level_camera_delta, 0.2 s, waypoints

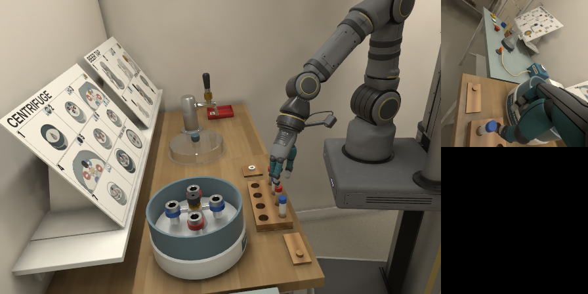R 109 426 615, 0 100 0, -66 0 -75, 18, tips 13 18 104, 13 61 105, 5 36 62. Base. Camera 563, -4 47 88, 100 9 0

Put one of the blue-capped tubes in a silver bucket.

R501522501500500500501t500499500i500501500m500500500 B500500500
